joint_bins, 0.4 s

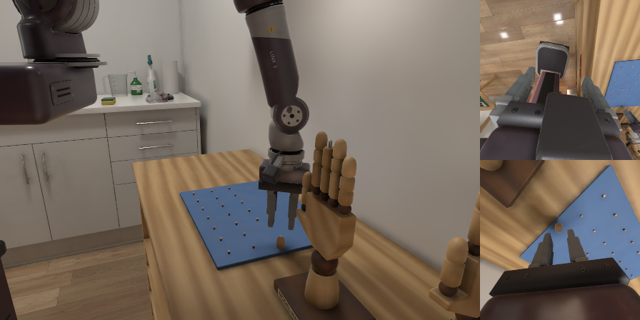R joints 95 54 36 74 -1 17 -77, 26 -580 70, 0 3 -100, 30 95 2, 30. L joints -39 17 37 94 0 33 39, 347 -48 276, 0 0 -100, 0 -100 0, 94. Torso joints 845. Base. Camera -555 -450 394, 95 -7 -31, -8 -100 0

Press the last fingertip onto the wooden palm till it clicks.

127 129 129 128 125 125 133 83 128 128 128 128 128 128 128 255 128 128 128 128
